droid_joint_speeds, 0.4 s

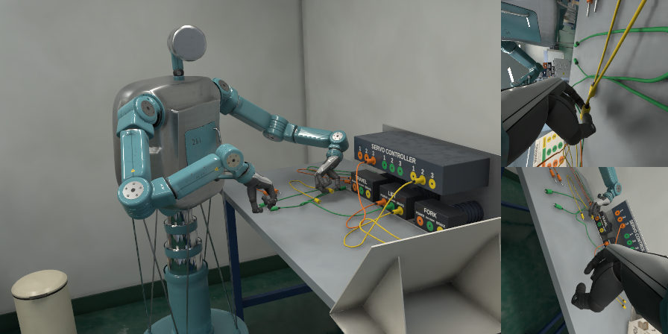R joints 34 43 -35 120 58 -71 -29, 446 -162 111, 23 -8 -97, 30 95 0, 13, tips 17 27 107, 17 66 108, 6 44 74. L joints 44 41 -36 65 103 -84 -144, 512 267 38, 46 -41 -79, 67 74 0, 4, tips 18 -33 106, 18 -59 108, 7 -44 65. Torso joints 319. Base. Camera 1084 -1458 653, -45 85 -26, 89 45 -7

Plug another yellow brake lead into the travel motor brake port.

[0.00, 0.00, 0.00, 0.00, 0.00, 0.00, 0.00, 0.87, 0.000, 0.000, 0.000, 0.000, 0.000, 0.000, 0.000, 0.000, 0.000, -0.11, 0.45, 0.16, 0.99, 0.06, 0.45, 1.10, 1.00, 0.000, -0.007, -0.005, 0.001, 0.007, -0.005, 0.000, -0.001, -0.003, -0.002, 0.000, 0.000, 0.000]
